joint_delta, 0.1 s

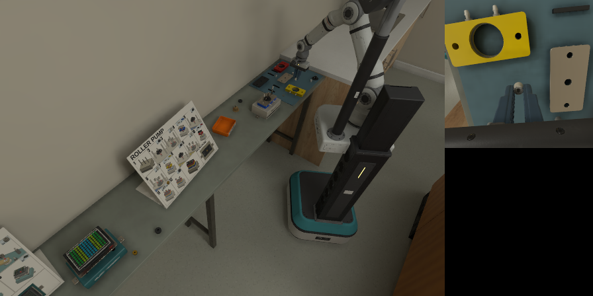R joints -38 34 110 -1 36 71, 457 311 936, 1 0 -100, 53 85 0, 12. Torso joints 556. Base. Camera -1085 603 1947, 65 8 -75, 13 -99 0

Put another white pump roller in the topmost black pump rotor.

R444460519503523554488 B500500500
